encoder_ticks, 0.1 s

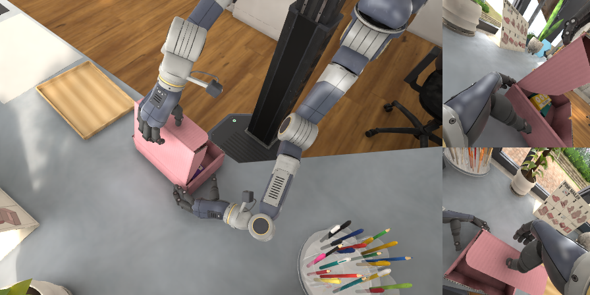R joints -4 64 -32 76 17 -109 37, 566 -18 984, -17 1 -98, 98 -2 -17, 47, tips 15 15 124, 21 76 126, 4 77 125, -13 77 122, -28 79 109. L joints 4 42 22 34 58 -91 -28, 564 79 803, -42 -84 -34, -89 45 0, 96, tips 15 12 123, 21 -104 125, 4 -106 125, -12 -107 122, -28 -104 102. Torso joints 533. Base. Camera 808 282 1554, -45 -26 -86, -65 75 11
1999,2774,1687,2916,2246,810,2465,47,15,15,124,21,76,126,4,77,125,-13,77,122,-28,79,109,2097,2531,2302,2439,2711,1018,1728,96,15,12,123,21,-104,125,4,-106,125,-12,-107,122,-28,-104,102,533,0,0,2048

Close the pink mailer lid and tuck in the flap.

2001,2767,1684,2915,2242,819,2465,45,15,17,124,21,77,125,4,77,125,-13,77,122,-28,79,109,2097,2532,2302,2438,2711,1018,1728,96,15,12,123,21,-106,125,4,-106,125,-12,-107,122,-29,-105,103,532,0,0,2048
